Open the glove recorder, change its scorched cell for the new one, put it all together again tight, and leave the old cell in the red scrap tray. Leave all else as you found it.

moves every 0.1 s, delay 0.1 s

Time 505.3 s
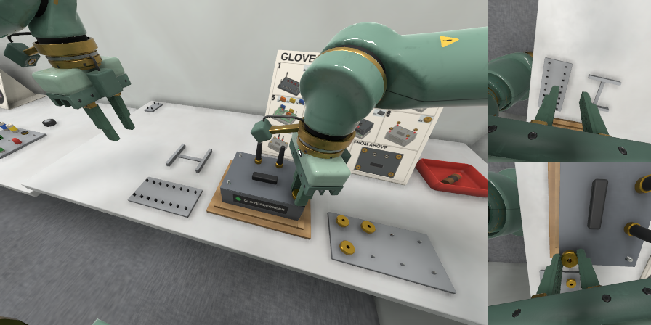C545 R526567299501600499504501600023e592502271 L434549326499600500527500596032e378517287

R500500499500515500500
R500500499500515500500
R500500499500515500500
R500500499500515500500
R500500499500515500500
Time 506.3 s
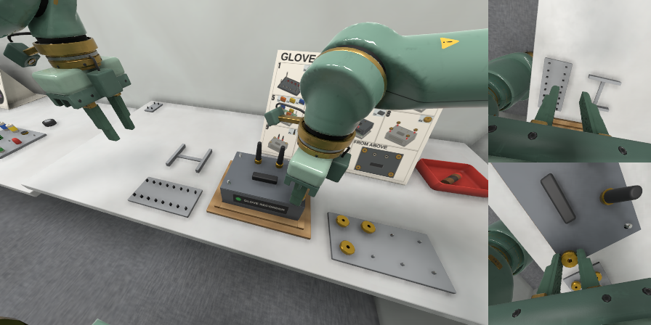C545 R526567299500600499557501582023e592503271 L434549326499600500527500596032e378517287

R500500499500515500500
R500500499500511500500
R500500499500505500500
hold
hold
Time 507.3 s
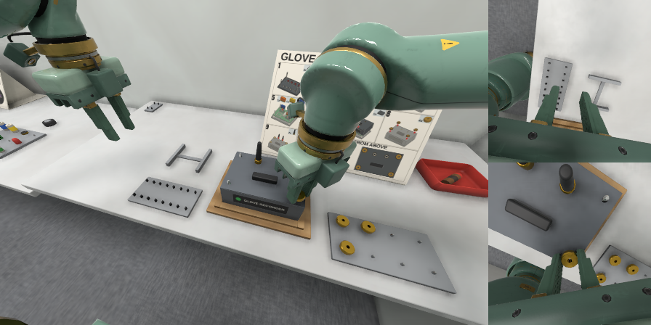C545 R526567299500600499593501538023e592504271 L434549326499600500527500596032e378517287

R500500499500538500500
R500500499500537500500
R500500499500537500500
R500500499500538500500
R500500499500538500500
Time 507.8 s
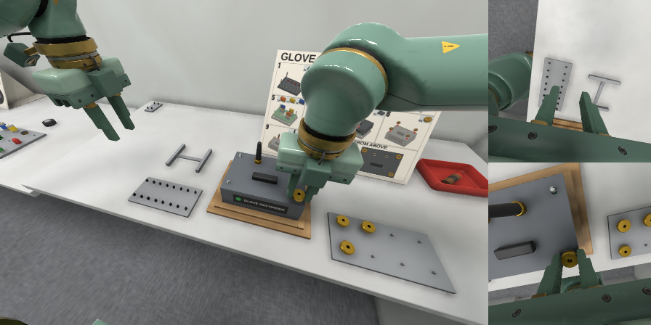C545 R526567299499600500592501460023e593506272 L434549326499600500527500596032e378517287

R500500499500538500500
R500500499500538500500
R500500499500537500500
R500500499500537500500
R500500499500538500500
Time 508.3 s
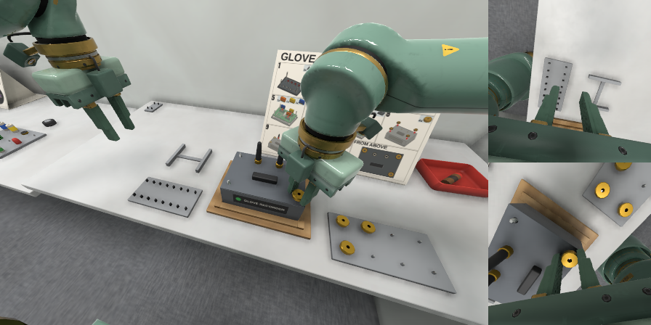C545 R526567299499600500549501413023e593507272 L434549326499600500527500596032e378517287

R500500499500538500500
R500500499500538500500
R500500499500537500500
R500500499500529500500
R500500499500514500500
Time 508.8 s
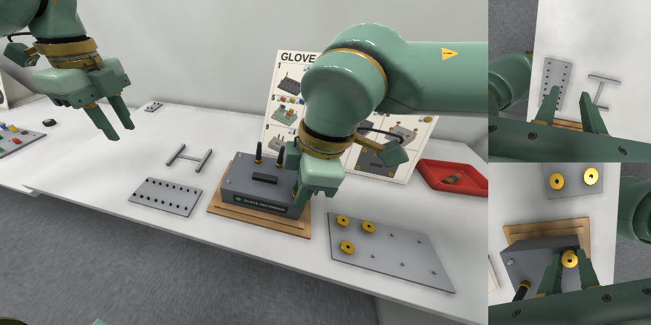C545 R526567299500600501480501402023e594510273 L434549326499600500527500596032e378517287

hold
hold
R500499499500500500514
hold
hold
R500500500
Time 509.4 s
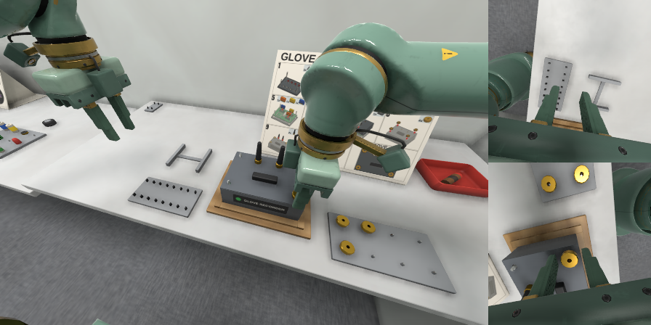C545 R526567299500600501473501404037e594510273 L434549326499600500527500596032e378517287

hold
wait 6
R500499499500493500500
R500499499500481500500
R500500499500473500500
R500500500500470500500
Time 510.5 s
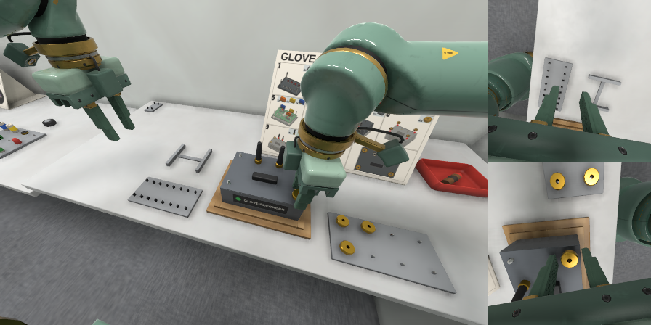C545 R526567299500600501492501400037e594510273 L434549326499600500527500596032e378517287

R500499500500469500500
R499499499500470500500
R499499499500470500500
R500499500500470500500
R500500500500470500500
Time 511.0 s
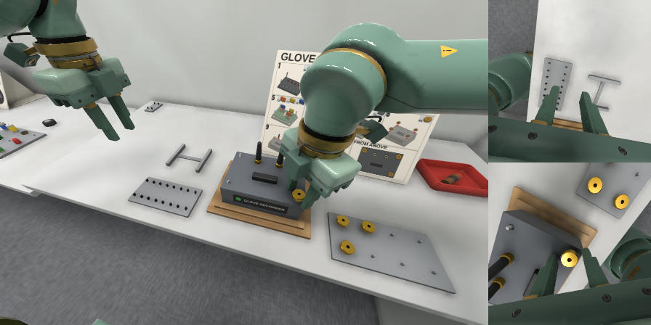C545 R526567299499600500554500416037e593508273 L434549326499600500527500596032e378517287

R500500499500470500500
R500499499501470500500
R500499500501470500500
R500500500500470500500
R500500499500470500500
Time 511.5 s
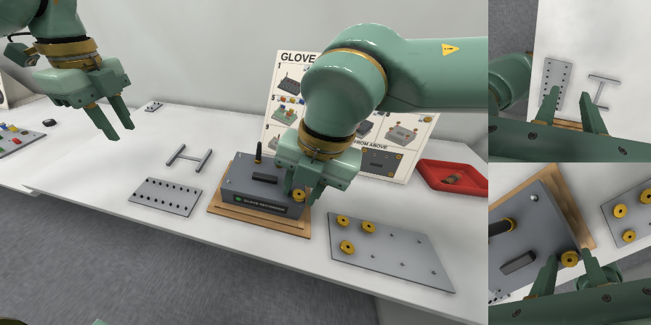C545 R526567299499600500589501454037e593507272 L434549326499600500527500596032e378517287

R500499499500470500500
R500499499500470500500
R500499499500470500500
R500500500500470500500
R500500500500471500500
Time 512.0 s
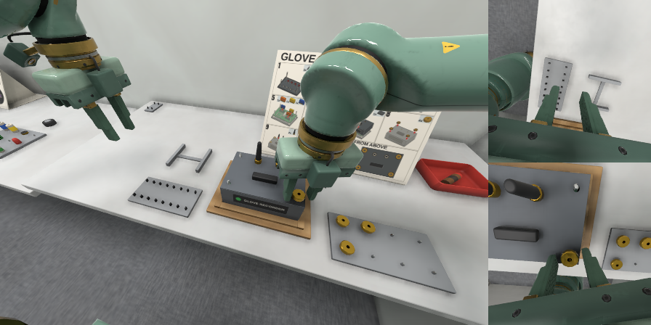C545 R526567299500600500599501510037e593506272 L434549326499600500527500596032e378517287

R500499499500471500500
R500499499500470500500
R500499499500470500500
R500499499500470500500
R500500500500470500500
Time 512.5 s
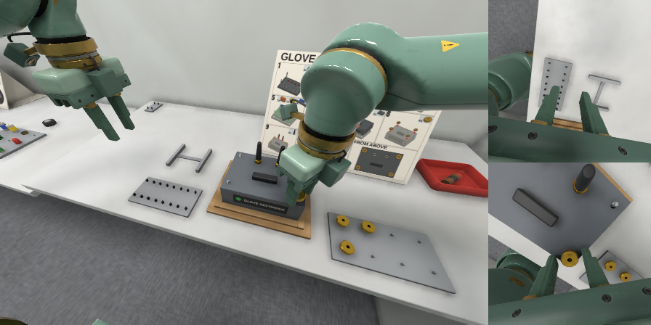C545 R526567299500600499574500567037e593504271 L434549326499600500527500596032e378517287

R500500500500470500500
R500499499500470500500
R500499499500470500500
R500500499500477500500
R500500500500489500500
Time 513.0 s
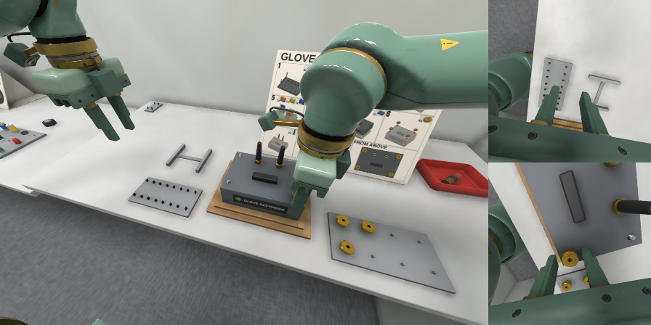C545 R526567299500600499529501596037e592504271 L434549326499600500527500596032e378517287

hold
hold
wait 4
R500499499500500500496
hold
R500499499500500500496
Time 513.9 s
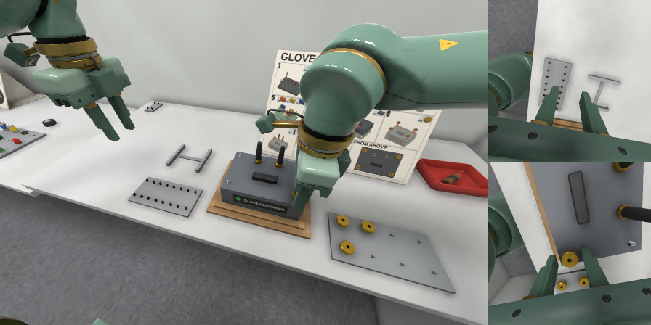C545 R526567299501600499527501596034e592504271 L434549326499600500527500596032e378517287

hold
R500500500500500500496
hold
R500500499500500500496
hold
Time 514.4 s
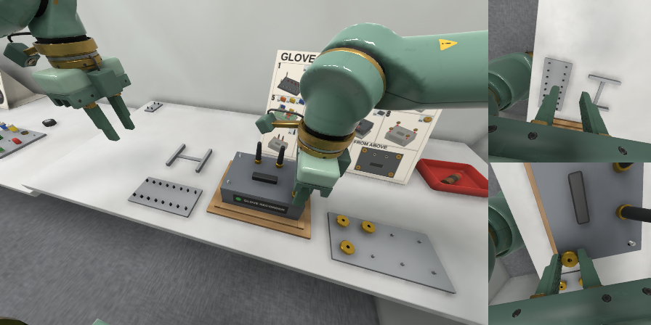C545 R526567299501600499527501596023e592504271 L434549326499600500527500596032e378517287

R500499499500500500496
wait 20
R500499499500509500500
R500499499500525500500
R500499499500536500500
R500499499501539500500
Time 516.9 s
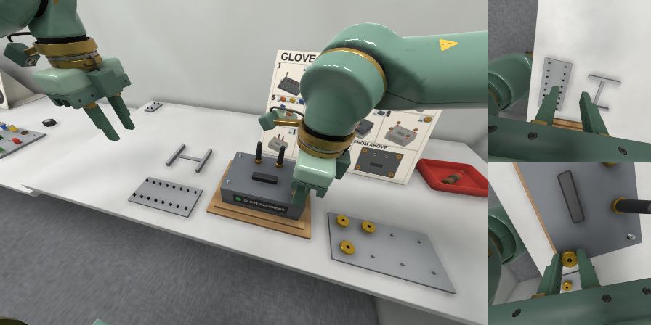C545 R526567299500600499550501587023e592504271 L434549326499600500527500596032e378517287

R500499499501538500500
R500499500500538500500
R500499500500539500500
R500499499500539500500
R500499499500539500500
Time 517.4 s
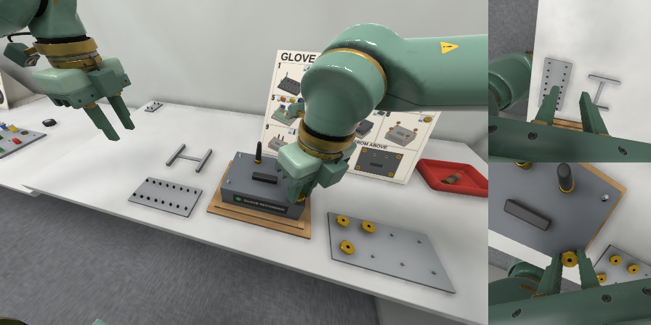C545 R526567299500600499596501529023e593506272 L434549326499600500527500596032e378517287

R500499499500539500500
R500499499500539500500
R500499499500538500500
R500499499500538500500
R500499499500539500500
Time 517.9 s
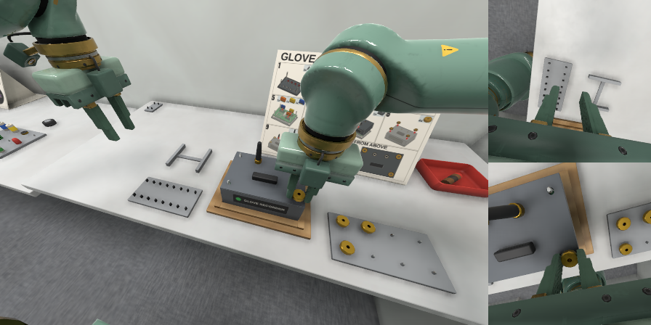C545 R526567299499600500593501464023e593507272 L434549326499600500527500596032e378517287

R500499499500539500500
R500499499500539500500
R500499499500539500500
R500499499500539500500
R500499499500539500500
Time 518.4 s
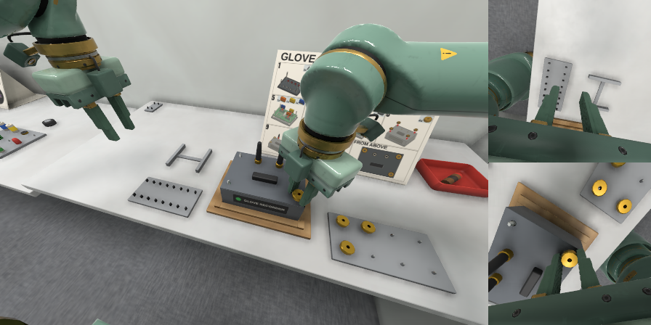C545 R526568299499600500543501410023e594510273 L434549326499600500527500596032e378517287

R500499499500538500500
R500499499500538500500
R500499499500530500500
R500499499500514500500
hold
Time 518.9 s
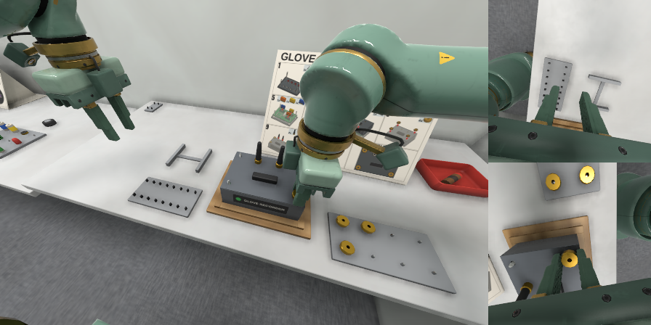C545 R526568299500600501474501403023e594512274 L434549326499600500527500596032e378517287

hold
R500499499500500500515
R500499499500500500513
hold
hold
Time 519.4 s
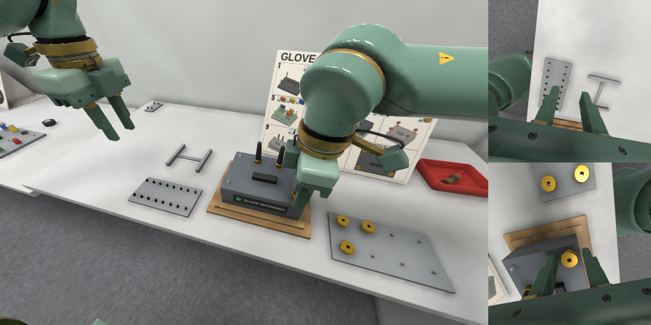C545 R526567299500600501473501404036e594512274 L434549326499600500527500596032e378517287

R500500500
hold
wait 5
R500499499500493500500
R500499499500481500500
R500500499500473500500
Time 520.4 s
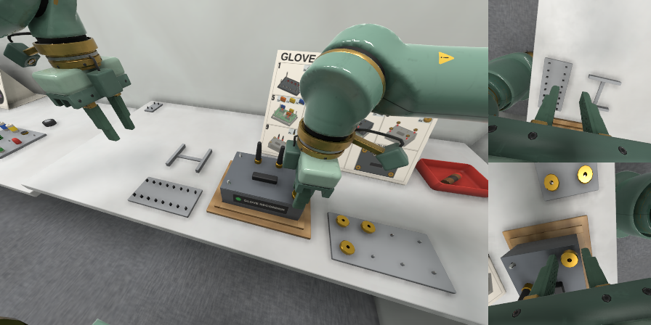C545 R526567299500600500481500402036e594512274 L434549326499600500527500596032e378517287

R500500500500470500500
R500499500500470500500
R500499499500470500500
R500499499500470500500
R500499500501470500500
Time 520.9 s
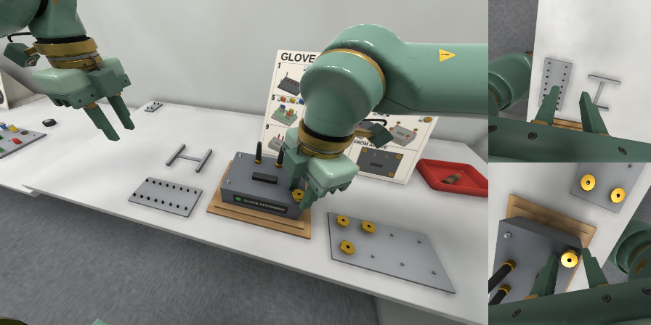C545 R526568299499600500538500407036e594510273 L434549326499600500527500596032e378517287

R500500500501470500500
R500500499500470500500
R500499499500470500500
R500499499500470500500
R500499499500470500500
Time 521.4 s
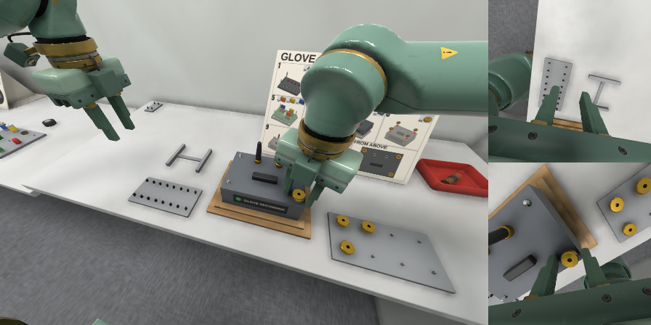C545 R526568299499600500586501448036e594508273 L434549326499600500527500596032e378517287

R500500500500470500500
R500500500500470500500
R500499499500470500500
R500499499500470500500
R499500499500470500500
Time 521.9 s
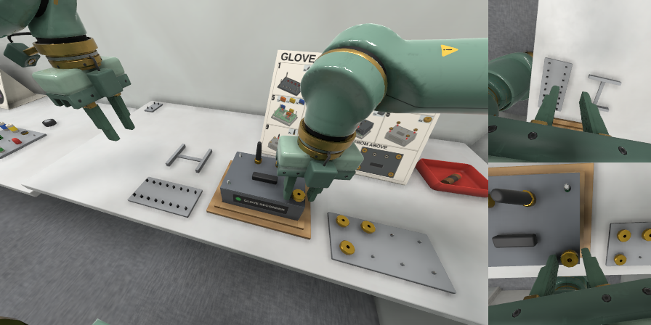C545 R526567299499600500600501498036e593507272 L434549326499600500527500596032e378517287

R499500500500470500500
R500499500500470500500
R501499499500470500500
R501499499500470500500
R500499500500470500500
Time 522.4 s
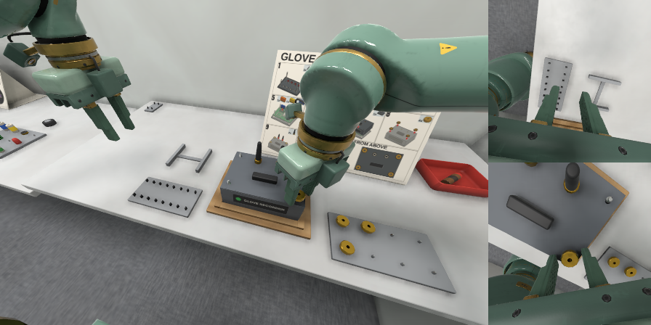C545 R526568299500600499584500554036e593506272 L434549326499600500527500596032e378517287

R500500500500470500500
R500500500500471500500
R500499499500471500500
R499499499500470500500
R500499499500477500500
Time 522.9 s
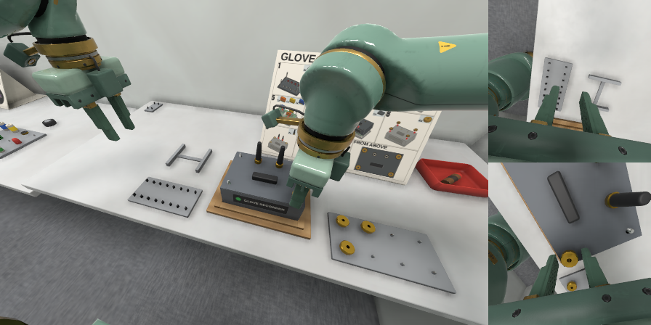C545 R526568299501600499536501593036e592505272 L434549326499600500527500596032e378517287

R500499499500489500500
hold
R500500500
hold
hold
